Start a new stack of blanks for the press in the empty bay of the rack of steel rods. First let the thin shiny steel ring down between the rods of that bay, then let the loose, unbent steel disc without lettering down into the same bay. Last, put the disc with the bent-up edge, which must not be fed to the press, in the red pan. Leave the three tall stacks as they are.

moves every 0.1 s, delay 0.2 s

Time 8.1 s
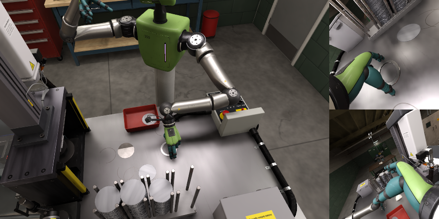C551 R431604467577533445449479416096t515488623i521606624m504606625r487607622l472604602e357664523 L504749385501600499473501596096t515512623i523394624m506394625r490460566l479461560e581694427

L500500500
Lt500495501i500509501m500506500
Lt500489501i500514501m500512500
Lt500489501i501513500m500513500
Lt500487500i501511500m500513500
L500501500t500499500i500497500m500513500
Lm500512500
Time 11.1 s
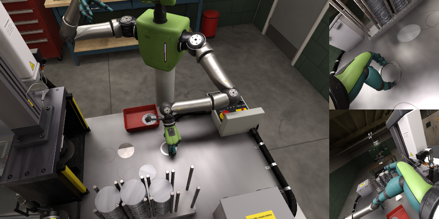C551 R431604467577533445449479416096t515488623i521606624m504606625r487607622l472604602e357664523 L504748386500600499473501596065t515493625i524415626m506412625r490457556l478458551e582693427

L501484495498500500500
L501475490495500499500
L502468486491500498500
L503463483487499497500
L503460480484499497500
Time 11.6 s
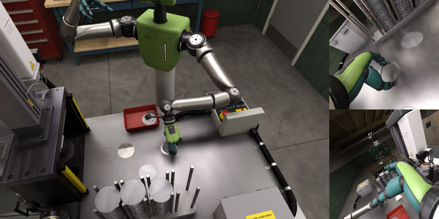C551 R431604467577533445449479416096t515488623i521606624m504606625r487607622l472604602e357664523 L505738381502600492473508596065t515493625i524415626m506412625r490457556l478458551e582690427

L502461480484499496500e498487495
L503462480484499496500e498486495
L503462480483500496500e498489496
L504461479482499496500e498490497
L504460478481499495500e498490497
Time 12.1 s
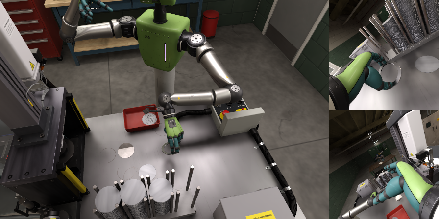C551 R431604467577533445449479416096t515488623i521606624m504606625r487607622l472604602e357664523 L507716369509592463473538588065t515493625i524415626m506412625r490457556l478458551e581684424

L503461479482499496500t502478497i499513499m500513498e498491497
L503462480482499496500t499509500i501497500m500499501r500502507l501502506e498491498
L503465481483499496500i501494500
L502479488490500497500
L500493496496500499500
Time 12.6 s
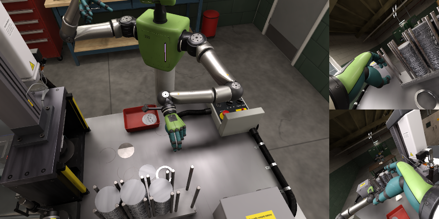C551 R431604467577533445449479416096t515488623i521606624m504606625r487607622l472604602e357664523 L509694357517574435476567570045t515482624i524422625m506421625r490459562l479460556e580679423

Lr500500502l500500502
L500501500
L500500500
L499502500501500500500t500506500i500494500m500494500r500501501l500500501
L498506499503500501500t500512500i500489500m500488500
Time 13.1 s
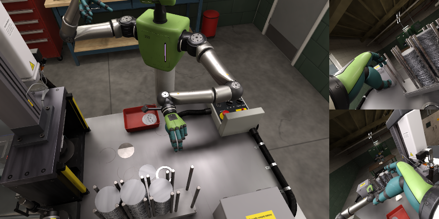C551 R431604467577533445449479416096t515488623i521606624m504606625r487607622l472604602e357664523 L509692355518571432477570568052t515487624i524420625m506420625r490459565l478461559e580679423

L497515497507501502500t500516500i500484500m500484500r500501501
L495523495511501502500t501516500i499487501m500483500
L494529494514501503500t501515499i500487499m500485500
L493533493515501503500i500492499
L492536492517501504500t500504499e493505498
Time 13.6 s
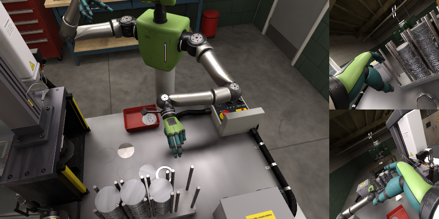C551 R431604467577533445449479416096t515488623i521606624m504606625r487607622l472604602e357664523 L507702354514582444475558578096t515508624i524399626m506397626r490460566l478461560e578681422

L491537492518502504500e492504497
L492537492517502504500
L492536492517502504500
L493537492517501504500
L493536492516501504500
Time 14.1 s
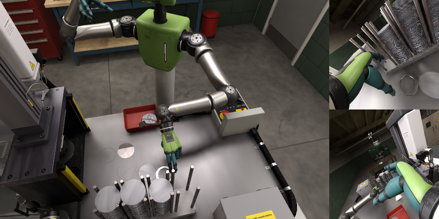C551 R431604467577533445449479416096t515488623i521606624m504606625r487607622l472604602e357664523 L502723351507596473475528593096t515513623i524395624m506393626r490460566l478461560e573685421

L494535494515501503500
L496530495512501503500e490506498
L498524497508501502500e494504499
L500521498504501501500
L500515500502500501500
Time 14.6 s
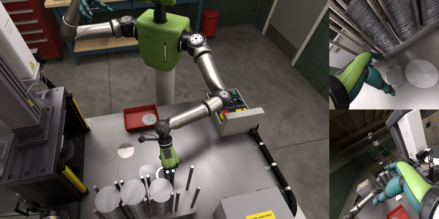C551 R431604467577533445449479416096t515488623i521606624m504606625r487607622l472604602e357664523 L499741349501600497475503597096t515512623i524395624m506393626r490460566l478461560e566689420

L500509500
hold
L500501500
hold
hold
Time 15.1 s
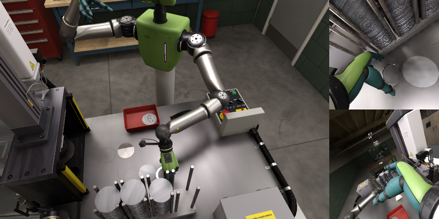C551 R431604467577533445449479416096t515488623i521606624m504606625r487607622l472604602e357664523 L499745349500600499475501597096t515512623i524395624m506393626r490460566l478461560e566691420

L500501500
L499502501
L499504502
L499505502
L500505502
L500505501
L500505500
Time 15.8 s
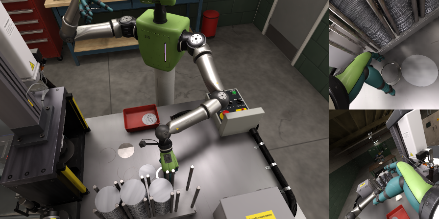C551 R431604467577533445449479416096t515488623i521606624m504606625r487607622l472604602e357664523 L499747349500600499475501597096t515512623i524395624m506393626r490460566l478461560e566692421

L500505500
L500505500
L500505500
L500500500
hold
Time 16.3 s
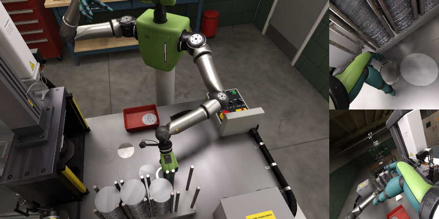C551 R431604467577533445449479416096t515488623i521606624m504606625r487607622l472604602e357664523 L499749349500600499475501597096t515513623i524395624m506393625r490460566l478461560e566693421

Lm500501500
hold
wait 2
Lt500496501i500508501m500505500
Lt500490501i500514501m500510500
Lt500489501i500514501m500512500
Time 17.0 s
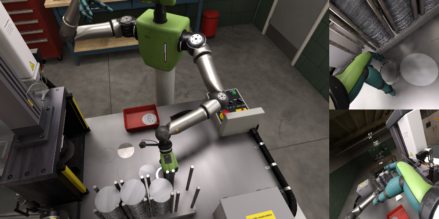C551 R431604467577533445449479416096t515488623i521606624m504606625r487607622l472604602e357664523 L499749350500600499475501597096t515511623i524397625m506395625r490460566l478461560e566693421

Lt500487500m500512500
Lt500497500i500497500m500512500
Lt500501500m500512500
Lt500494501i499503500m501500500
Lt500488501i499507500m500501500r500499498l501500499
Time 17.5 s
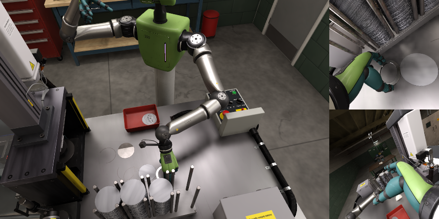C551 R431604467577533445449479416096t515488623i521606624m504606625r487607622l472604602e357664523 L499749349500600499475501597080t515503624i524405625m506411625r490460566l478461560e566693421

Ll501500498
Lr500500497l500500497
L500502500t501489500i500504500m500503500r500500497
L500501500t501489500i500505500m500504500l500500498
Lt501489500i500505500m500506500r499499498l500499498
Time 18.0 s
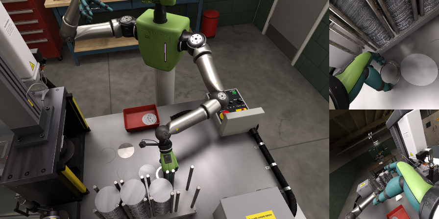C551 R431604467577533445449479416096t515488623i521606624m504606625r487607622l472604602e357664523 L499748350500600499475501597068t515495624i523412625m506411625r490460563l479460557e566693421

Lt501489500i500505500
L500501500t501488500r500499498l500499498
Lt501487499i500506500m500507499
Lt501485499m500508499r500499498
hold
Lt501483499i499508500m500509499l500500499
Lt501482499r500500499
L500500500t501480499i499509500m500510499r500500498l500500498
hold
Lt501479498i499510500m500511498r500499498l501499499
L500501500
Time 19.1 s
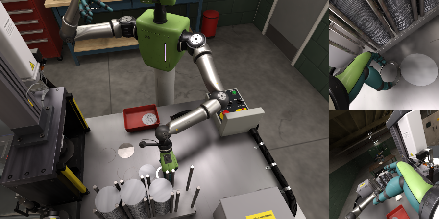C551 R431604467577533445449479416096t515488623i521606624m504606625r487607622l472604602e357664523 L499748350500600499475501597066t515493625i524413625m506411625r490458557l478459552e566693421

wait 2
L500499500
L500496500
L501489499499500500500
L502482499498500499500
L503475500495500499500
L504469500491500498500
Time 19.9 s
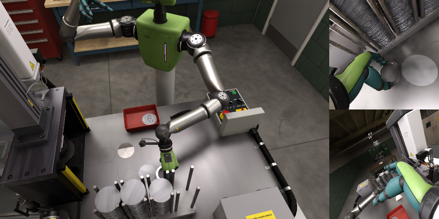C551 R431604467577533445449479416096t515488623i521606624m504606625r487607622l472604602e357664523 L499744349501600498475502597066t515493625i523413625m506412625r490457556l479458551e566692421

L506462499487499497500
L506459500485499496500e510487500
L507458500483499496500e510486500
L507457500482499496500e510488501
L507460500482498496500e508490501
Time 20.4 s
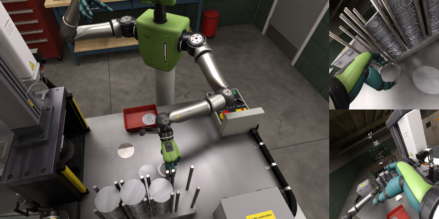C551 R431604467577533445449479416096t515488623i521606624m504606625r487607622l472604602e357664523 L502724348506596474475527593066t515493625i523413625m506412625r490457556l479458551e572686421

L506462500483499496500
L506462500483499496500
L506462499484499496500
L506461499483499496500
L507459499482499496500e505490500
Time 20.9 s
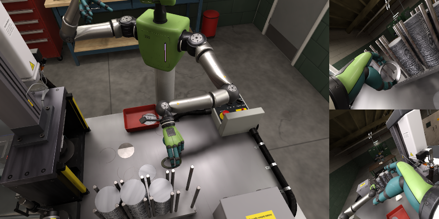C551 R431604467577533445449479416096t515488623i521606624m504606625r487607622l472604602e357664523 L506702347514582445476557579066t515493625i523413625m506412625r490457556l479458551e576681421

L507460499482498496500e505489500
L507460498481498496500e504491500
L506464494482499496500e503493500
L506469489483499496500
L506474482484499496500
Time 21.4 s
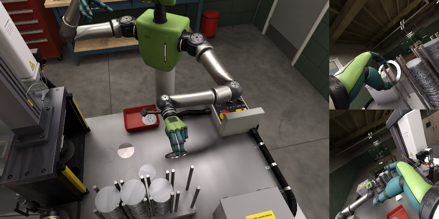C551 R431604467577533445449479416096t515488623i521606624m504606625r487607622l472604602e357664523 L510679345521558421480582554066t515493625i523413625m506412625r490457556l479458551e578676422

L506480477484499496500
L507486473485499497500
L507491470487500497500
L506496473490500498500
L505499478493500499500
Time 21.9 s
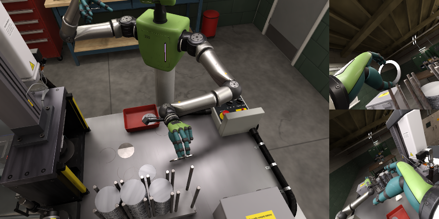C551 R431604467577533445449479416096t515488623i521606624m504606625r487607622l472604602e357664523 L514668331525532409486595529066t515493625i523413625m506412625r490457556l479458551e576676421

L503501484e494498498
L502501490499500500500
hold
hold
hold
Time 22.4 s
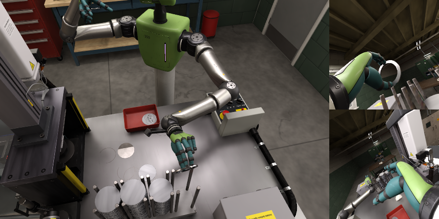C551 R431604467577533445449479416096t515488623i521606624m504606625r487607622l472604602e357664523 L516668323526526407487596523066t515493625i523413625m506412625r490457556l479458551e573676420

L500502500
L501504499
L501509499
L502514499
L502520499
L501524500
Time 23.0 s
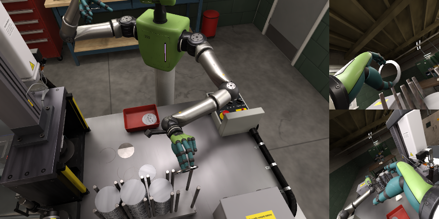C551 R431604467577533445449479416096t515488623i521606624m504606625r487607622l472604602e357664523 L516671323526526407486596523066t515493625i523413625m506412625r490457556l479458551e573678420

L500529500
L500532500e496510500
L500535500e495510500
L500535499501500500500
L500537499
